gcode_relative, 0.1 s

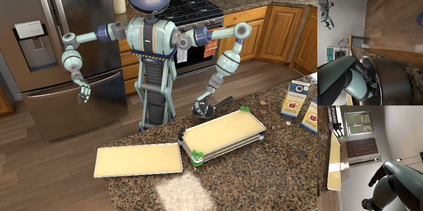R 619 -201 213, 82 21 -54, 9 87 48, 20, tips 15 22 124, 15 71 126, 6 44 74, -10 40 66. L 316 434 52, 60 33 -73, -40 91 8, 3, tips 15 -36 124, 20 -57 127, 4 -51 124, -13 -49 122. Camera 1495 622 1168, -69 -28 -67, -36 93 -2

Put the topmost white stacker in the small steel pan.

T1 G91 G1 X0.0 Y0.0 Z0.0 A0.0 B0.0 C0.0 S19.9
T2 G91 G1 X0.0 Y0.0 Z0.0 A0.0 B0.0 C0.0 S0.0
